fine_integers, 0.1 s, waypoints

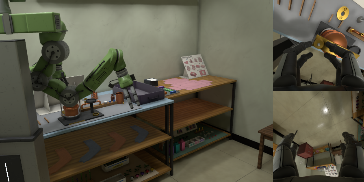R 105 -570 1068, 3 -34 -94, 100 8 0, 126, tips 18 -74 147, 18 74 147, -18 74 147, -18 -74 147. L 544 -44 1026, 0 0 -100, 86 -51 0, 34, tips 19 25 147, 18 -25 146, -18 -24 147, -18 25 147. Base. Camera -1118 -595 1454, 96 1 -26, 0 -100 -4
10500,-56970,106779,19419,21089,-3375,12610,1842,-7391,14664,1842,7369,14672,-1842,7369,14671,-1842,-7372,14670,54356,-4413,102555,-27303,-15535,38,3408,1858,2538,14661,1842,-2470,14639,-1842,-2448,14655,-1842,2454,14658,0,0,0

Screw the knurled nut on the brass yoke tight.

10510,-57016,106756,19285,21174,-3457,12610,1842,-7381,14669,1842,7362,14675,-1842,7362,14675,-1842,-7362,14675,55555,-4617,102555,-19928,-24316,-58,3454,1859,2604,14715,1842,-2497,14635,-1842,-2468,14657,-1842,2388,14598,18,-53,3
